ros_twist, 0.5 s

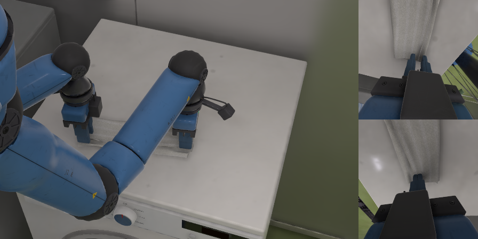R 532 -330 866, 0 0 -100, 98 17 0, 0. L 476 -107 877, 3 1 -100, -98 -17 -3, 18. Camera -246 -562 1820, 65 21 -73, 31 -95 1

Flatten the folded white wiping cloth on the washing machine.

right_twist: {linear: {x: 0.000, y: 0.000, z: 0.041}, angular: {x: 0.00, y: -0.01, z: 0.00}}
right_gripper: {position: 0.005}
left_twist: {linear: {x: 0.001, y: 0.002, z: 0.033}, angular: {x: 0.00, y: -0.02, z: 0.00}}
left_gripper: {position: 0.018}
